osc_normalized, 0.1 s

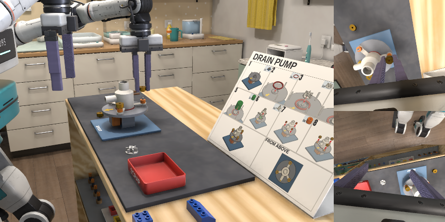R 384 -215 218, 0 0 -100, 0 100 0, 128. L 579 -17 142, 0 0 -100, 98 22 0, 22. Camera 613 -1081 416, 4 95 -32, 100 -4 0

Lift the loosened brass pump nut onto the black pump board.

[0.000, 0.000, 0.000, 0.000, 0.000, 0.000, -1.00, -0.011, 0.026, 0.005, 0.000, -0.001, -0.106, 1.00]
